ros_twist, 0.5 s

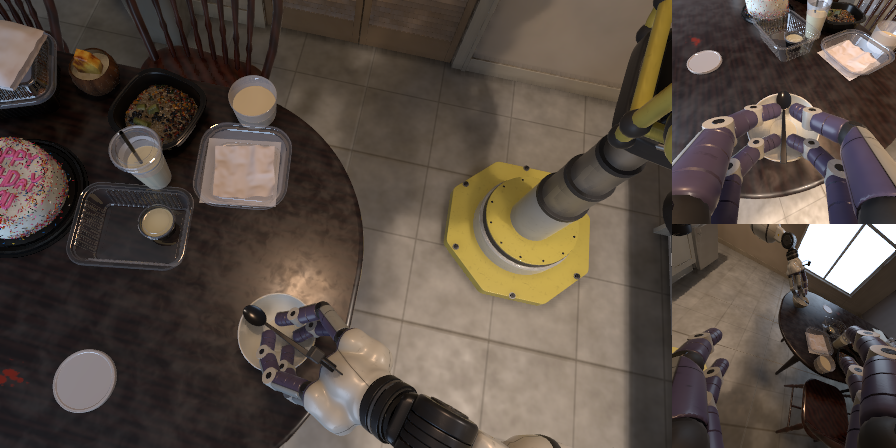R 557 54 367, -7 86 -50, 85 31 43, 202, tips 29 -117 235, 29 116 235, -29 116 235, -29 -116 235. L 574 804 102, 73 -13 -67, -18 -98 0, 12, tips 29 20 234, 29 -17 233, -29 -17 233, -29 17 233. Camera 498 847 946, 10 -32 -94, -91 -42 5

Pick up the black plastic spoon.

right_twist: {linear: {x: 0.000, y: 0.000, z: 0.000}, angular: {x: 0.00, y: 0.00, z: 0.00}}
right_gripper: {position: 0.202}
right_thumb: {thumb_x: 0.000, thumb_y: 0.000, thumb_z: 0.000}
right_index: {index_x: 0.000, index_y: 0.000, index_z: 0.000}
right_middle: {middle_x: 0.000, middle_y: 0.000, middle_z: 0.000}
right_ring: {ring_x: 0.000, ring_y: 0.000, ring_z: 0.000}
left_twist: {linear: {x: 0.001, y: 0.000, z: -0.004}, angular: {x: 0.00, y: 0.00, z: 0.00}}
left_gripper: {position: 0.018}
left_thumb: {thumb_x: 0.000, thumb_y: -0.005, thumb_z: 0.000}
left_index: {index_x: 0.000, index_y: 0.005, index_z: 0.000}
left_middle: {middle_x: 0.000, middle_y: 0.005, middle_z: 0.000}
left_ring: {ring_x: 0.000, ring_y: -0.005, ring_z: 0.000}
